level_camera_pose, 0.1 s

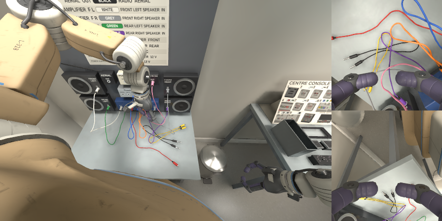R 325 544 97, -33 90 29, -66 0 -75, 20, tips 0 -19 130, 0 18 131. L -95 451 328, 0 100 1, -73 -1 68, 20, tips 0 19 130, 0 -18 131. Base. Head 26 50. Camera 714, 0 77 63, 100 0 0
R581636274467590529434500425020t500500500i500500500 L476613332500600501427499568020t500500500i500500500 B500500500 E500500

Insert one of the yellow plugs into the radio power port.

L488616327503600503435500576020t500499499
